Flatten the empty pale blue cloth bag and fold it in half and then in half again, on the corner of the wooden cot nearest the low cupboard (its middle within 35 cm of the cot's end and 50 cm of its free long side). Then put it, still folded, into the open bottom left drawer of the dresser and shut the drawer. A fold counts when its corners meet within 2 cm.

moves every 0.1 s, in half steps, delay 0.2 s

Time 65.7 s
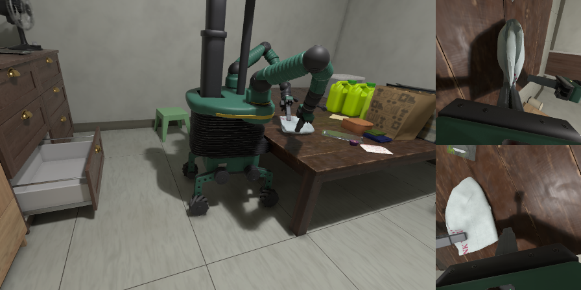C525 R627608550496593537512538408000e588508466 L624605587500565424499424435003e582503675

R515434468495482492500e467494493 L495432553500492500500
R524442478493476489500e488494499 L496440567500490500500
R529444483492470485500e500494504 L495442573500488500500
R531446485490468485500e504494502 L493442575500486502500
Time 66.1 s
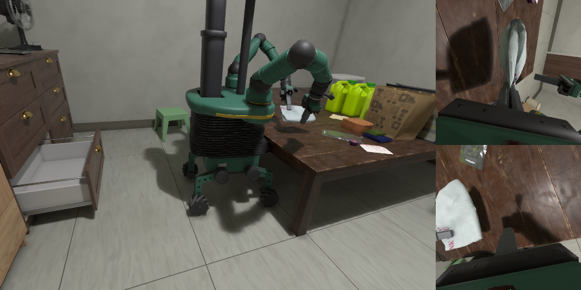C525 R629593541497594535521535409000e579506464 L623590596503565424501424435003e569491675

R531446485490470485500 L493444577500486502500
R531446485492470485500 L495444577502486500500
R529450487492472485500 L495446571502488500500
R517468492495482490500 L496464545500492500500
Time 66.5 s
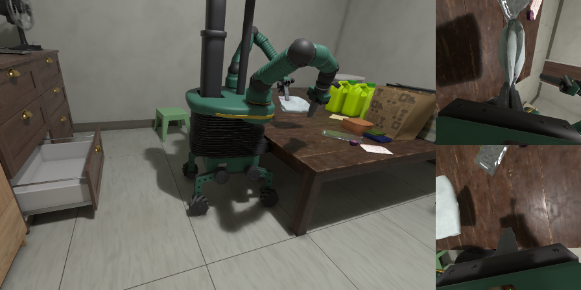C525 R636582538501596529544526414000e580505465 L622579612510566426509425434003e555482672

L500484518
L500496504
hold
hold
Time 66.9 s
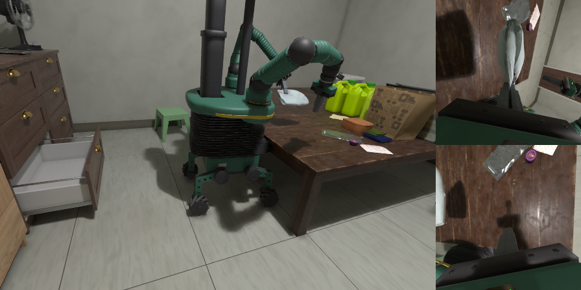C525 R639577536503596527555521419000e580505465 L622573620514567427512425434003e551480671

B497501498
B490503493
B479506485
R496494500 B467509477
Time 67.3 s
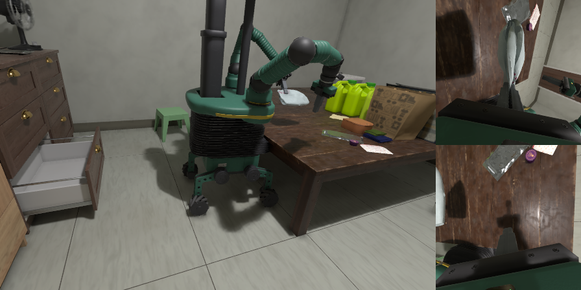C525 R638577536503596527554521419000e577504465 L621574619513567427512425434003e550480671

B458511471
B450514466
B444516461
B440517458
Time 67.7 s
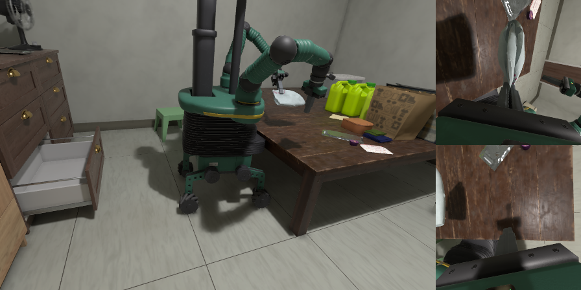C525 R619577528505596527548521415000e549504462 L608573613508567426507425434003e539480670

B438518457
B439518457
B442517459
B446516462
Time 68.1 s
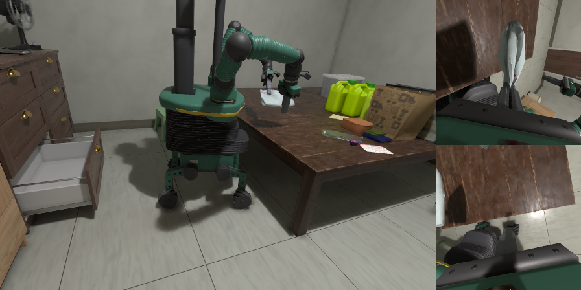C525 R585577520509596526537521409000e507504463 L585573605498567426498426433003e524480670

B452513467
B461510473
B472508480
B483505488
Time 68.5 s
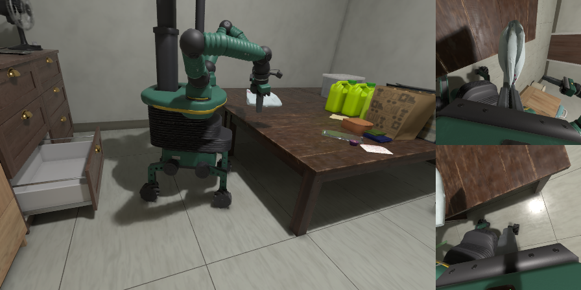C525 R555577516512596524527521406000e474505467 L564573600490567426491425434003e512480671

B493502495
B499500497
B500499494
B500498490
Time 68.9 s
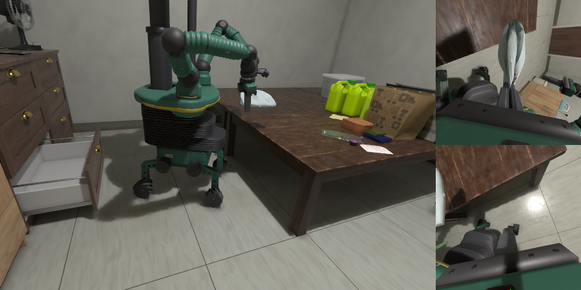C525 R546577515512596524523521405000e466504469 L559573600488567426489425434003e510480672

B500498485
B499498481
B499497477
B499497473
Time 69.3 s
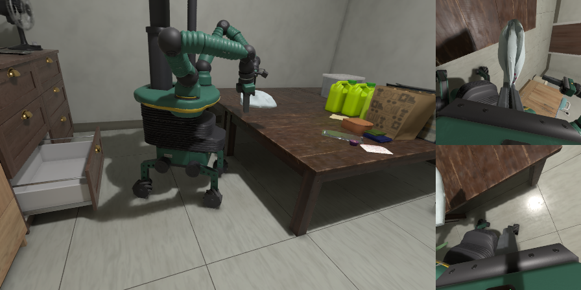C525 R543577511513596524520521404000e460504468 L559573595485567427486425435003e513480669

B499496469
B498495464
B497495460
B497495457
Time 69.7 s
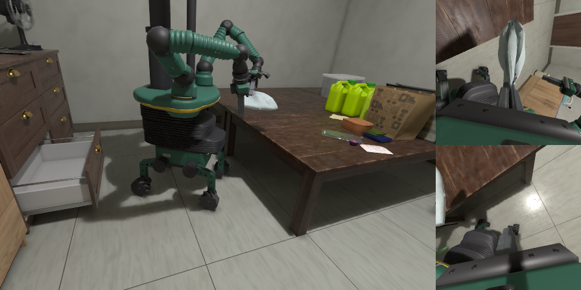C525 R536577503515596522511521403000e448504467 L558573585479567428481425436003e520480662

B498494453
B498494450
B497493447
B496493443
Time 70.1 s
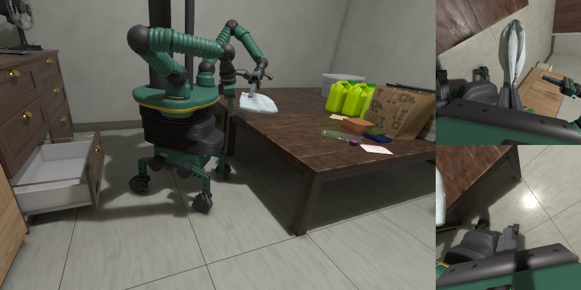C525 R522577491518596520498521402000e430504467 L556573569469567432472425440003e528480650

B496493439
B496492437
B496492434
B496492431
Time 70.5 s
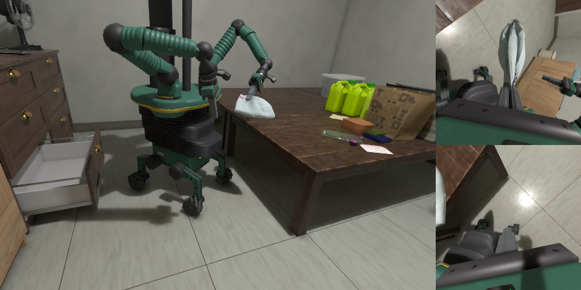C525 R502577479521596516480521404000e406504472 L549573550457567439462425446003e536480634

B496491429
B496491427
B496491424
B495490422
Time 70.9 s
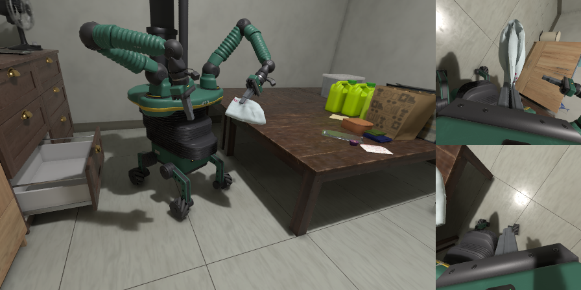C525 R475577469524596512461521410000e380504483 L537573528445567449451425455003e542480613

B495490421
B495490419
B495490417
B495490417
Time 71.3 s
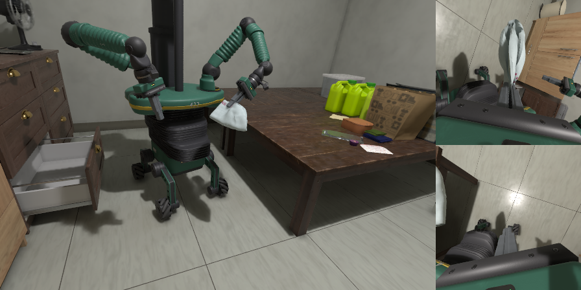C525 R444577466527596505440521423000e354504502 L517573508435567464442425468003e543480589

B495490416
B495490415
B495490414
B495490414
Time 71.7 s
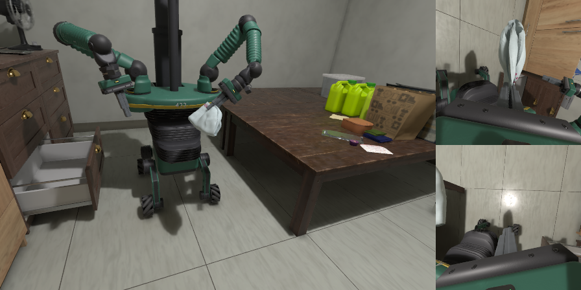C525 R410577470527596498422521441000e333505528 L492573492428567482435425484003e538480563

B494489414
B494489414
B495490414
B495490415
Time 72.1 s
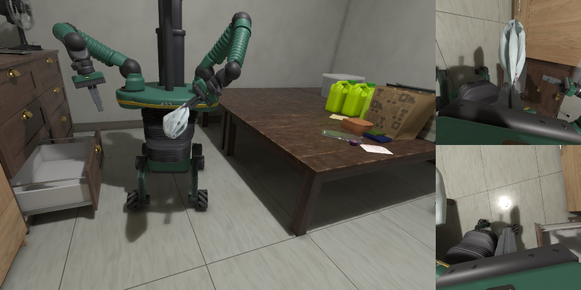C525 R378577483526596491409521463000e319505560 L463573483425567502433425502003e526480540

B495490416
B495490417
B495490418
B495490419
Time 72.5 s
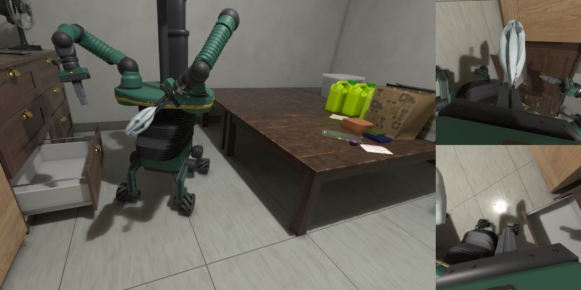C525 R351577504523596485403521488000e314505593 L433573482428567521436425519003e509480520

B495490421
B496490423
B496491424
B495491426
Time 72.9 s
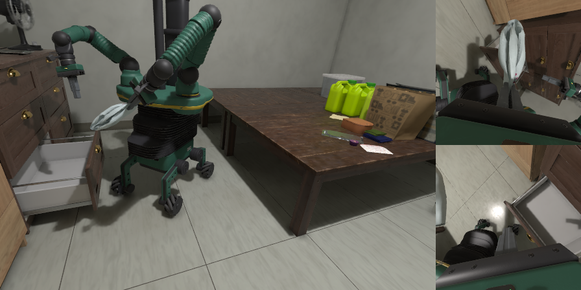C525 R331577530518596480403521512000e317505625 L405573488436567538443425534003e488480507

B495491429
B496492432
B497492434
B497492437
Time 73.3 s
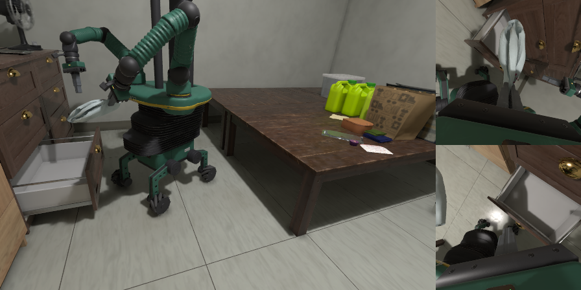C525 R319577557513596476408521533000e326505652 L382573500446567551452425546003e467480500

B496493440
B496493444
B497493447
B497494450
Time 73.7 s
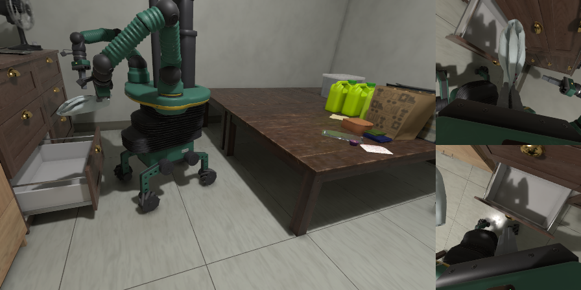C525 R314577581509596474416521550000e339505673 L365573513457567561461425554003e449480497

B497495454
B498495457
B498495461
B498495465
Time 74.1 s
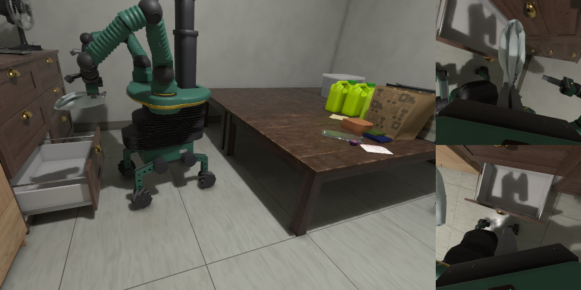C525 R313577601505596473425521562000e351505687 L353573526466567566470425559003e434480497

B498496469
B499497473
B499498477
B499498481
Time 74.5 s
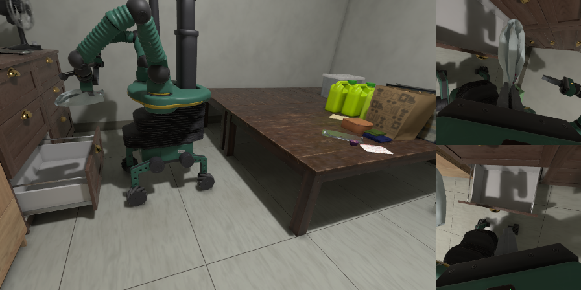C525 R314577615502596473431521570000e360505696 L346573536473567570476425562003e425480499

B499498486
B499498490
B500499494
hold
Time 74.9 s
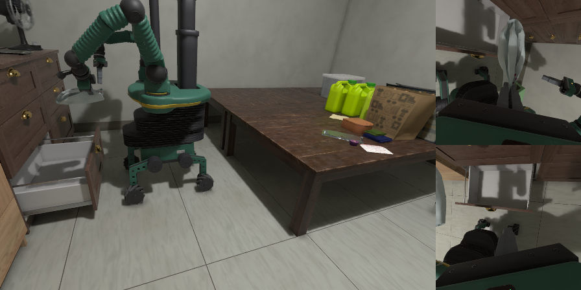C525 R315577621500596473435521573000e365504700 L343573541477567571480425563003e420480500

hold
hold
hold
hold
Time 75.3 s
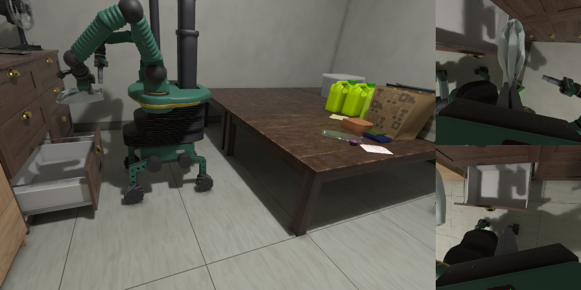C525 R315577622500596473436521574000e365504700 L343573542477567571480425564003e420480500

hold
R502500500 L502500500
R502510500e500512500 L502510500e500512500
R502520500e500526500 L502522500e500524500
R500530500e500536500 L500532500e500536502
R500540500e498542500 L500540500e500542498
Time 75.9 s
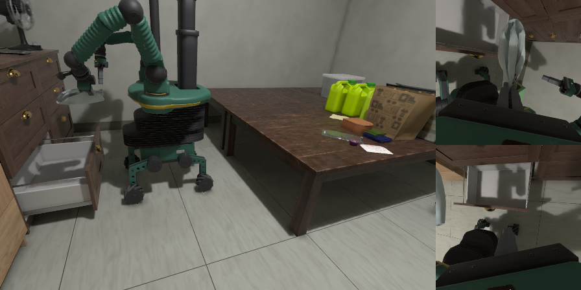C525 R315580622500596473436521574000e365507700 L343576542477567571480425564003e420482499

R502550500e498544500 L502548500e498548494
R502548498e498544500 L502548500e498546494
R502542500e498542500 L502542500e498544498
R502538500e500542500 L502540500e498542500
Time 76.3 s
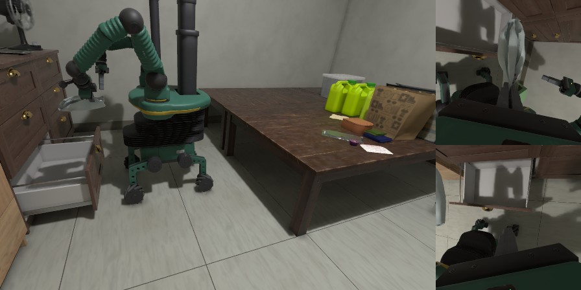C525 R315590622500596473436521574000e365516700 L343586542477566571480425563003e419492498

R502540500e500542500 L502540498e498542500
R502538500e500542500 L502538498e500542502
R502538500e500542500 L500538500e500542502
R500540500e500542500 L500540500e500544500
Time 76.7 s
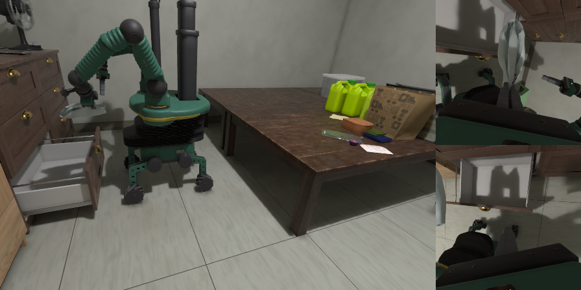C525 R315599622500596473436521574000e365525700 L343595542477566571480425563003e419501498

R500542500e498544500 L500542500e498544498
R500538500e500542500 L502540500e500542500
R502538500e500542500 L502538500e500542500
R502538500e500542500 L502538500e500542500
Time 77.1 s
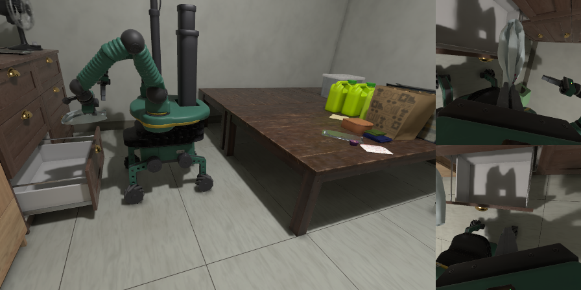C525 R315608622500596473436521574000e365534700 L343604542477567571480425563003e419510498

R502538500e500542500 L502540500e500542500
R502538500e500542500 L502538500e500542502
R500540500e500542500 L500540500e500544500
R500542500e500544500 L500540500e500544500
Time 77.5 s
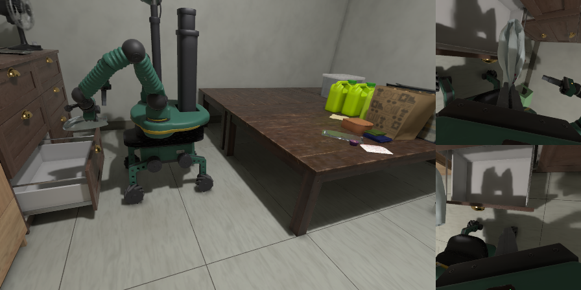C525 R315617622500596473436521574000e365543700 L343613542477567571480425563003e419518499

R500540500e500544500 L502540500e500544500
R502536500e500542500 L502536500e500540502
R502528500e502540500 L500530500e502536506
R502520500e502532498 L500520500e502528508
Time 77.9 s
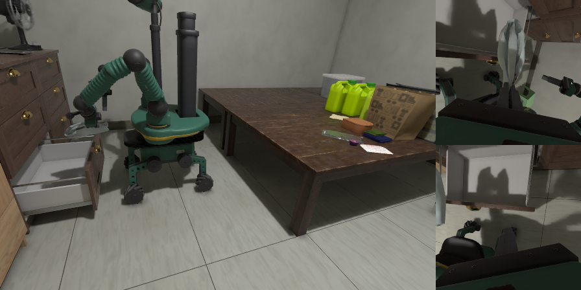C525 R315626622500596473436521574000e365552700 L343622542477567571480425563003e419527499

L502508500
hold
hold
hold
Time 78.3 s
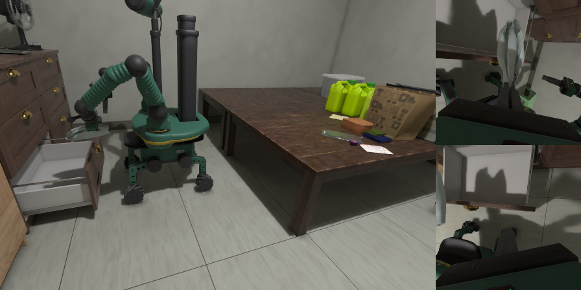C525 R315628622500596473436521574000e365556700 L343624542477567571480425564003e420531500

hold
L458502511498498500500
L415508522496496498500
L397512529494496498500
L399512529492494500500
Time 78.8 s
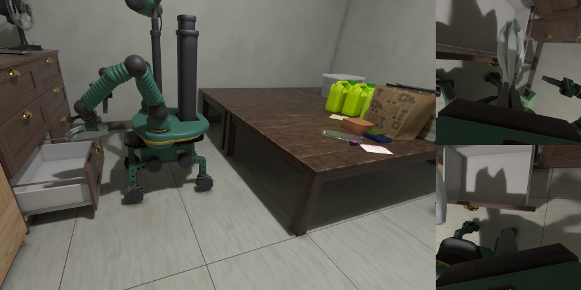C525 R316628622500596473436521574000e365556700 L337625543477567571479426564003e413533498

L401518531492494500500
L407528536492494500500
L415540544492492500500
L425552546490492500500
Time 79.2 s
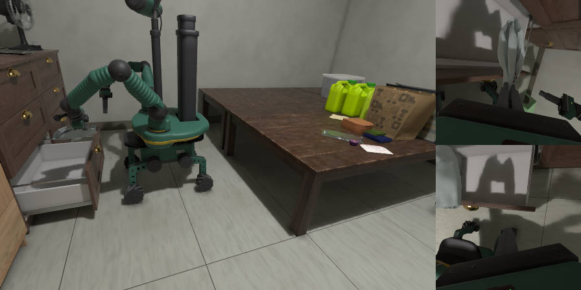C525 R315628622500596473436521574000e365556700 L316629550477571567476429566003e396539500

L441570540
L459584529496496500500
L471594519
L478598513
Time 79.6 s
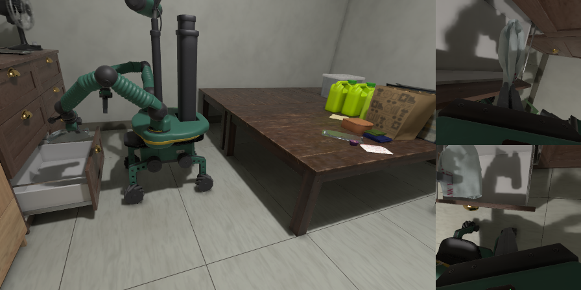C525 R315628622500596473436521574000e365556700 L302642559476574563473432569003e380549503

L478602505
L474602499
L464598491498500502500
L452592481
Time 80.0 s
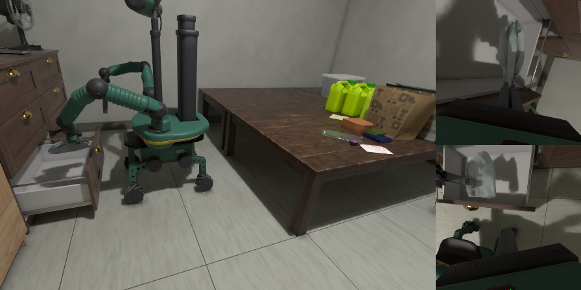C525 R315628622500596473436521574000e366556700 L297663562476574563472433568003e370565502

L449588475
L453588475
L465588477
L479584477
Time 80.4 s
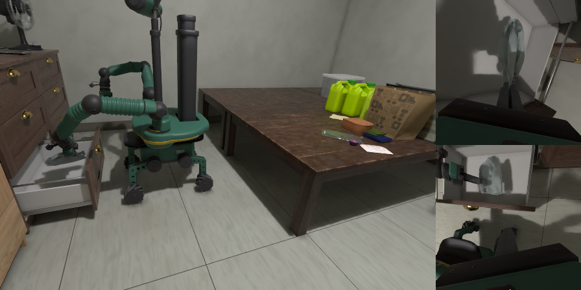C525 R315628622500596473436521574000e366556700 L287683558476574563472433569003e362585505

L495576474
L507568470
L507548478
L502526490
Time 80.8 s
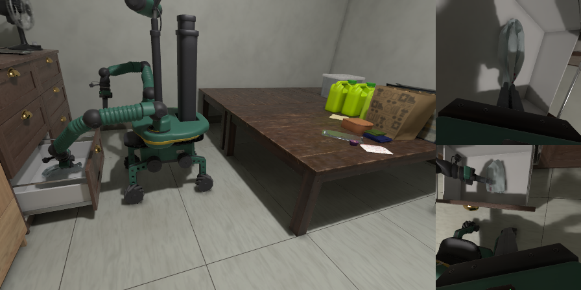C525 R315628622500596473436521574000e366556700 L284700553476574563472433569003e361601507

L500508498
hold
L502498500
hold
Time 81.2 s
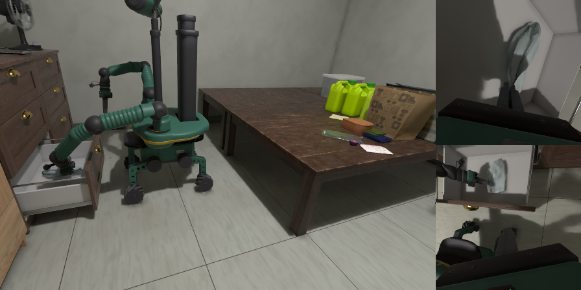C525 R315628622500596473436521574000e366556700 L284706551475574562472433569003e361604507

hold
L500492500500500500540
L500490500500500500540
L500488500500500500540
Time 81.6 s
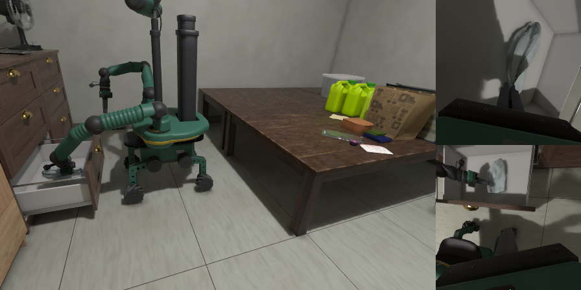C525 R315628622500596473436521574000e365556700 L284706551475574562472433569014e361604507

L500488500500500500534
L502488496
L504490488
L511478476
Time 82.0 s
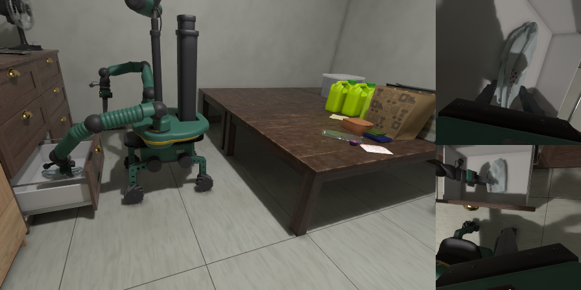C525 R315628622500596473436521574000e365556700 L284704551475574562472433569062e361602507

L517464466
L517454458
L519452458
L521442461
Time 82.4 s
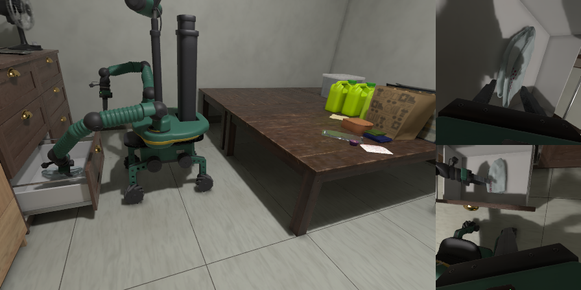C525 R315628622500596473436521574000e365556700 L287698545475574562472433569062e364596501

L525430463
L527424463
L525428467
L515454478
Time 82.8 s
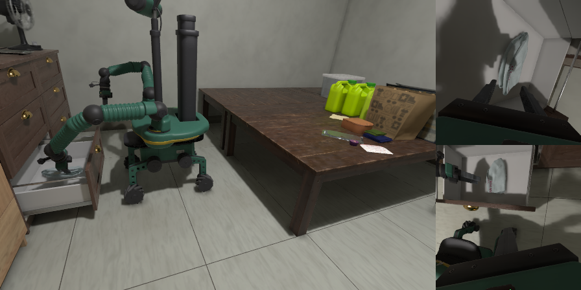C525 R315628622500596473436521574000e365556700 L292685536475575562472433569062e369584495

L506480492
hold
hold
hold
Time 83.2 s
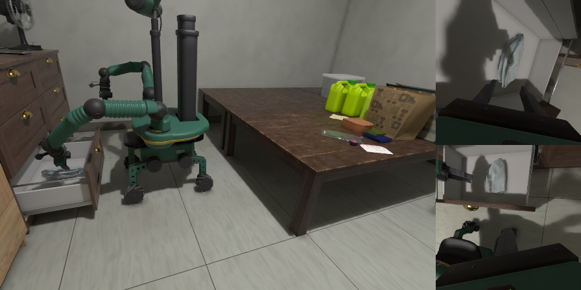C525 R315628622500596473436521574000e365556700 L294679534475574562472433569062e372579493

R504506490502502502500 L512456496
R507514480502506502500 L526412491
R511516476504506502500 L532390489
R511518476504506504500 L532390489
R509518474504506504500 L532390489
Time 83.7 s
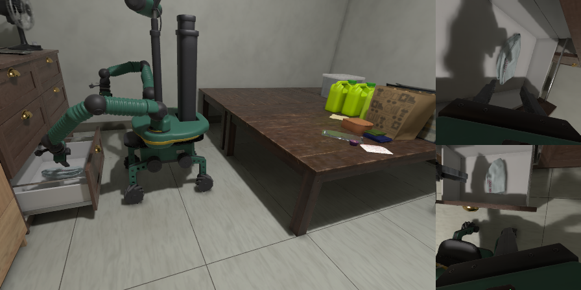C525 R316631620499597474437520576000e364554698 L297668532475575562472433569062e378567492

R509516476504506504500 L534390489
R509516476504506504500 L534392491
R509518476502508504500 L536394489e554440511
R511526474504510504500 L552412483
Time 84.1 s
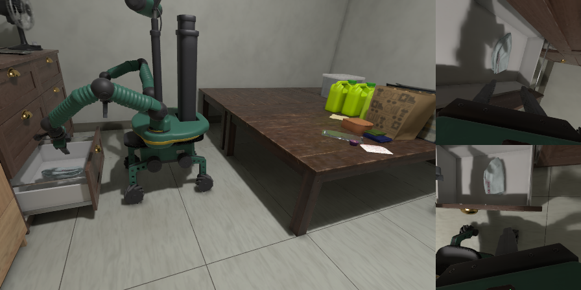C525 R318635614495597478440515579000e361549693 L304646530475575561472434569062e388550495

R511534470506512504500e471478461 L573432478
R513540468506512504500 L589448472
R513544468506514504500 L599458471
R513546470506514504500 L603462469
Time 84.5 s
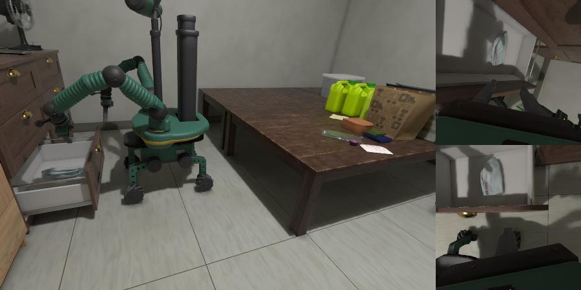C525 R320642609492598482446511584000e355545685 L316629526474575561472434569062e402538497

R511546468506514506500 L603466469
R503542468506514506500e456488429 L605472471
R493536470506512506500e456498435 L609480471
R489534472504510508500e458506441 L609484473
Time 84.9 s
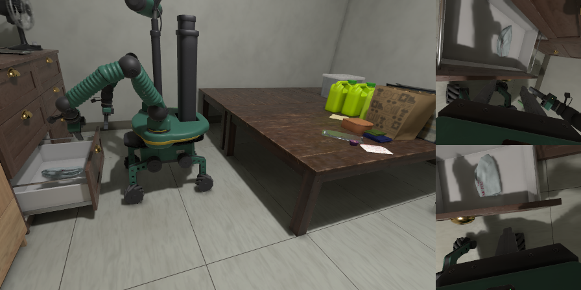C525 R322653602487598487455505589000e346540670 L336622519474575561472433569062e418529503

R487532474504510508500 L603486475
R485524478502508506500 L576490484
R482514482500504506500 L546494491
R484504488 L520496497
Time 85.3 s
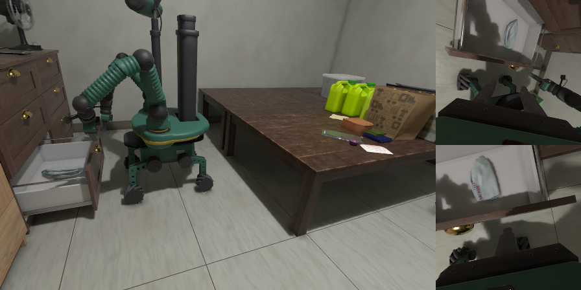C525 R319660596482598492462501592000e338542659 L358619513474574562472433569062e427524510

R482500490 L508496500
R480498489498500504500
R482498490
R480498489498500504500
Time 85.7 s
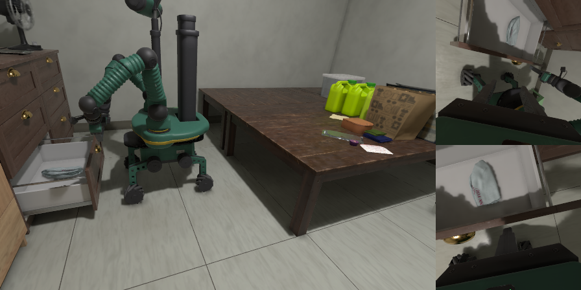C525 R315662593480598492463500593000e336544657 L362619512475574562472433569062e428524511

R474498485498500506500
R467498479496500508500
R463498473496500510500e484514488
R455498467494500514500e482518486
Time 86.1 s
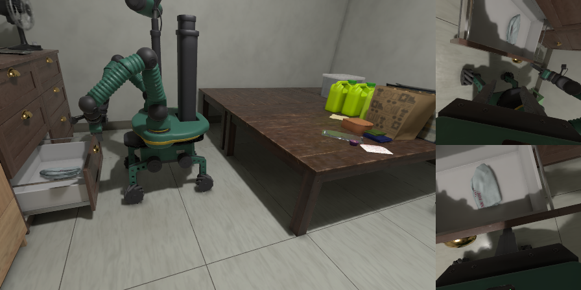C525 R311662591477597491463500593000e334545655 L362619513475574562472433569062e428524511

R451498465494498516500
R441498458492498518500
R433498452489500520500
R429496450489500522500
